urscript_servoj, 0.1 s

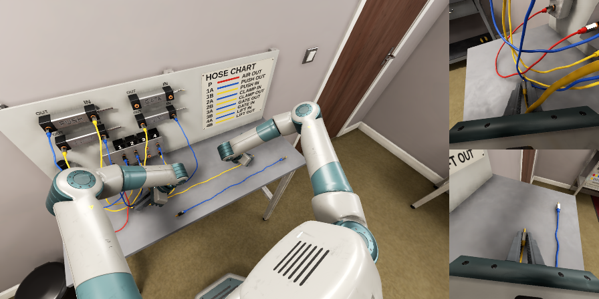R joints 100 35 -129 106 -113 96 -26, 605 -397 17, 13 -70 -70, -98 -18 0, 14. L joints 99 9 -127 97 -101 97 -19, 616 189 17, 20 68 -70, 96 -28 0, 14. Torso joints 681. Base. Camera 111 124 868, 54 -38 -75, -52 -85 6
servoj([1.7433, 0.6078, -2.2458, 1.8452, -1.9776, 1.6803, -0.4572]) # right
rq_move(226) # right
servoj([1.7298, 0.1605, -2.2115, 1.6947, -1.7571, 1.6921, -0.3233]) # left
rq_move(226) # left
set_torso([0.681])
set_base([0.000, 0.000, 0.0000])

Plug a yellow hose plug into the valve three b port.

servoj([1.7427, 0.6088, -2.2444, 1.8435, -1.9743, 1.6772, -0.4599]) # right
rq_move(254) # right
servoj([1.7261, 0.1631, -2.2120, 1.6941, -1.7594, 1.6846, -0.3243]) # left
rq_move(239) # left
